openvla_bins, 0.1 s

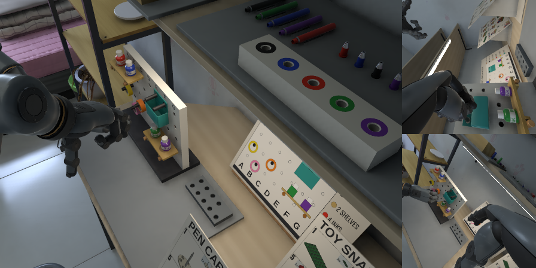R -190 26 647, 0 69 72, 56 -60 57, 96, tips 17 -13 122, 29 105 124, 6 107 125, -13 40 67. L -213 -40 1019, 80 -16 57, -59 -14 79, 0, tips 12 -45 121, 23 -45 123, 6 -45 63, -14 -43 57. Camera 921, 0 -69 -73

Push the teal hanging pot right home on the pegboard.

128 128 128 128 128 128 255 128 128 128 128 128 128 128 128 128 128 128 128 119 132 124 128 128 128 40 126 140 128 129 115 129 128 128 130 128 128 130
